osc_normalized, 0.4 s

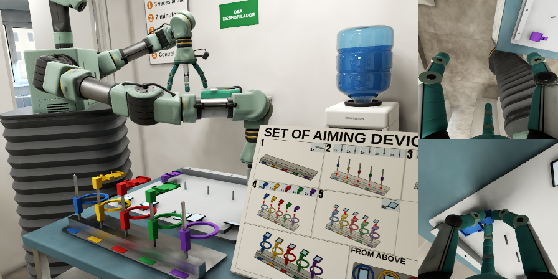R 628 -435 44, 3 1 -100, -98 18 -3, 15, tips 0 -15 146, 13 7 146, -15 8 147. L 449 64 307, 0 0 -100, 0 -100 0, 142, tips 0 82 147, 71 -41 147, -71 -41 147. Base. Camera 455 -1375 407, 4 98 -21, 100 -6 -6

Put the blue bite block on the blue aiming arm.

[-0.172, -0.016, 0.344, 0.000, 0.000, 0.000, 1.00, 0.000, 0.000, 0.000, 0.000, 0.000, 0.000, 0.000, 0.000, 0.000, 0.002, 0.000, -0.001, 0.000, 0.000, 0.000, -1.00, 0.000, 0.000, 0.000, 0.000, 0.000, 0.000, 0.000, 0.000, 0.000, 0.000, 0.000, 0.000]
